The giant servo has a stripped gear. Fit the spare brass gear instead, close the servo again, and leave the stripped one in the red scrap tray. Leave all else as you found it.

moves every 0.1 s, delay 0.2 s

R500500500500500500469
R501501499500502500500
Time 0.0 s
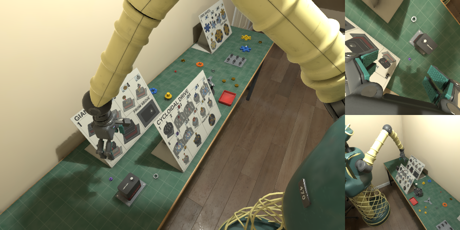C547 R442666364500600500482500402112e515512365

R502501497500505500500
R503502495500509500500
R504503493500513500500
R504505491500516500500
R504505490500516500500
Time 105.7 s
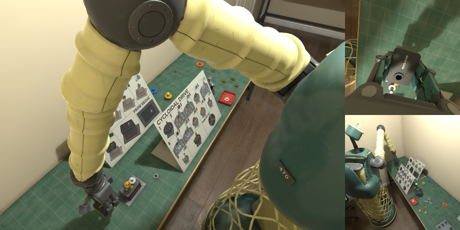C547 R441686318499600500416499555054e490520316

R518500528
R518500527
R517500525
R514505521
R511511516
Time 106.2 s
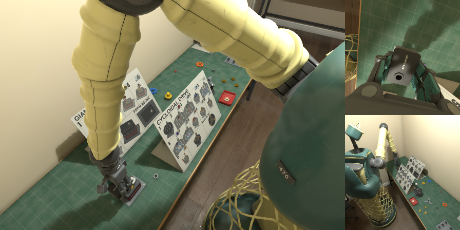C547 R451686333499600500416499555054e488514329

R506513509
R502511503
R501507500
hold
R500500500
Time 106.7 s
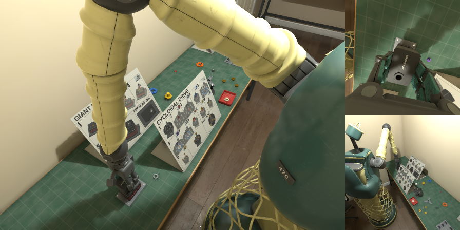C547 R455692339500600500416500555054e483516336

hold
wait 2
R501500500
R501501500
R501503500
R500504500
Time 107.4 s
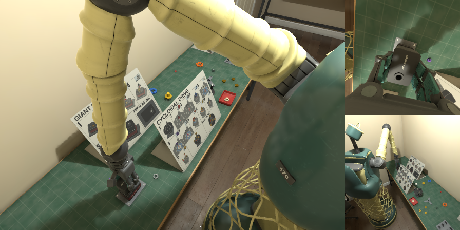C547 R455692339500600500416500555054e483517336

R500504500
R501503499
R501504499
R501504500
R500504500
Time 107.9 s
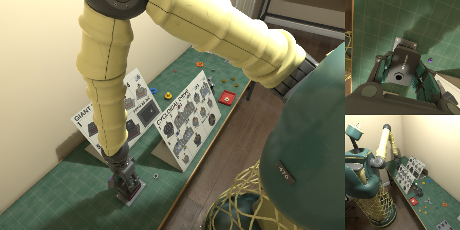C547 R455694339500600500416500555054e481519337

R500504500
R500504500
R500503500
R500503500
R500503500
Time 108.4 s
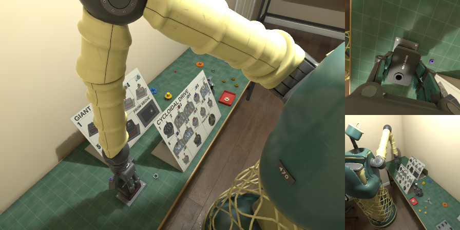C547 R455697339500600500416500555054e480521337

R500502500
R500502500
R500502500
R500502500
R500502500
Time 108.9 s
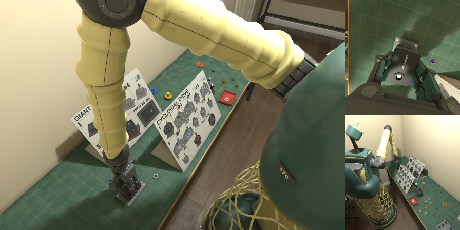C547 R455698339500600500416500555054e479522337

R501502500
hold
R500501500
hold
R500501500
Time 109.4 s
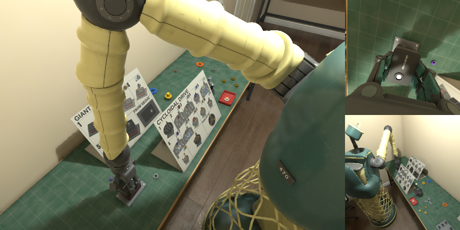C547 R455699339500600500416500555054e478523337

hold
hold
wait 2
R501500499
R501501499
hold
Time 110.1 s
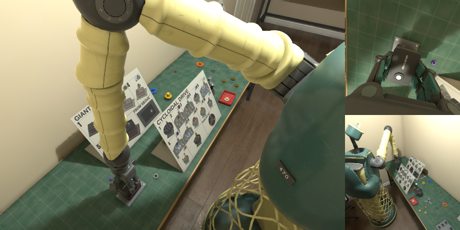C547 R455700339500600500416500555054e478524338

R500501500
R500501500
R500501500
R500501500
R500502500
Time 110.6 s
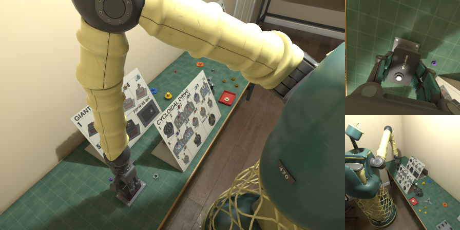C547 R455700339500600500416500555054e478524337

hold
R500503500
hold
R500504499
hold
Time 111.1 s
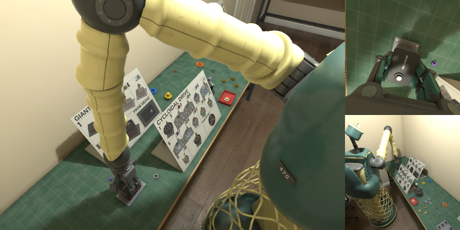C547 R455700339500600501416499555054e478525337

R500503499
hold
R500503499
R500504499
hold
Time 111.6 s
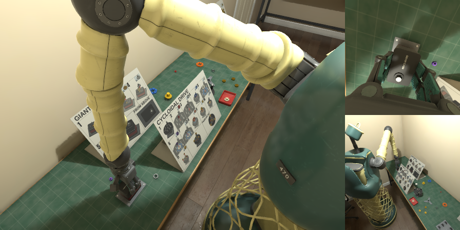C547 R455701339500600500416500555054e477525337

R500505499
R500506499
hold
R500507499
hold
R500508499
hold
R499501500
R500501500
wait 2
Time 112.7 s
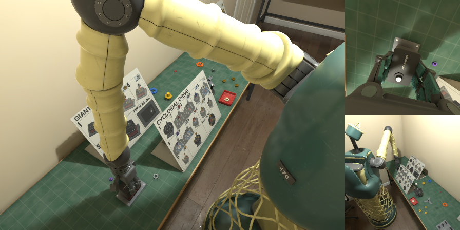C547 R455701339500600500416500555054e477525338

hold
hold
R500500499
hold
hold
R500499499
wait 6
R500499499500500500540
R500499499500500500540
R500500500500500500540
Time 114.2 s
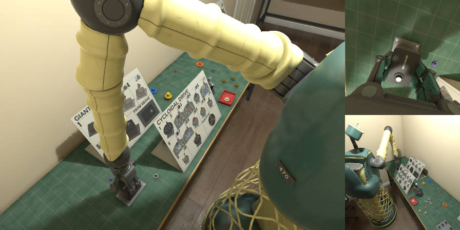C547 R455701339500600500416500555054e477525337

R501500500500500500540
hold
R500500500
R500500500
hold
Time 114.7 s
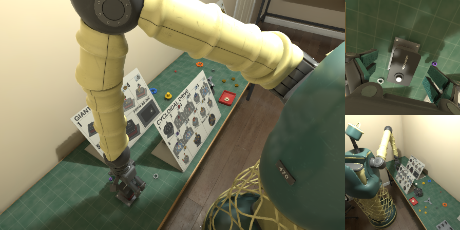C547 R455701339500600500416500555112e477525337

R500498500
R500496500
R501490500
R501483500
R500476500
R500469500
